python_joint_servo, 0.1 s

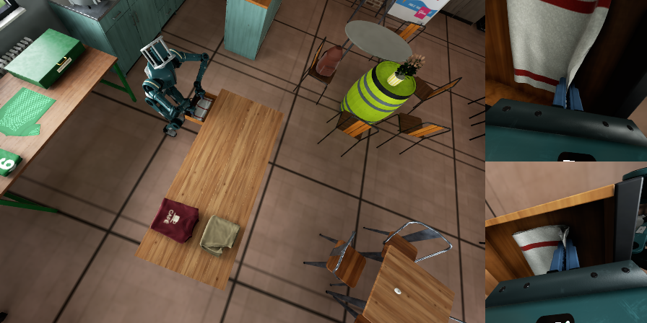R joints 90 25 -127 119 -126 62 18, 367 -94 709, 26 0 -97, -97 0 -26, 3. L joints 75 44 -110 123 47 -71 1, 368 152 708, 26 0 -97, -97 0 -26, 4. Torso joints 307. Base. Camera 1063 -1213 2724, 1 37 -93, 93 35 15
right.servo_j([1.576, 0.438, -2.210, 2.085, -2.205, 1.087, 0.321])
right.gripper.move(0.003)
left.servo_j([1.306, 0.769, -1.927, 2.151, 0.815, -1.237, 0.018])
left.gripper.move(0.004)
torso.move(0.307)
base.move(0.000, 0.000, 0.000)

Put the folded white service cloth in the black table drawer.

right.gripper.move(0.017)
left.servo_j([1.306, 0.770, -1.927, 2.153, 0.814, -1.237, 0.018])
left.gripper.move(0.018)
